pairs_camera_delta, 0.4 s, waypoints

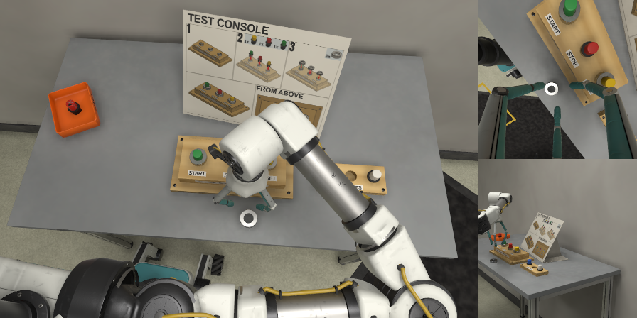R 17 92 779, 0 37 93, 92 -37 15, 62, tips 0 -37 199, 32 19 200, -32 19 199. Base. Camera 871, 0 -38 -93

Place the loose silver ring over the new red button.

position x=+10 y=+45 z=+30 rotation rx=-0.5 ry=-8.0 rz=-19.4 thumb thumb_x=+0 thumb_y=+0 thumb_z=+0 index index_x=+0 index_y=+0 index_z=+0 middle middle_x=+0 middle_y=+0 middle_z=+0 | base forward=+0 left=+0 turn_left=+0.0
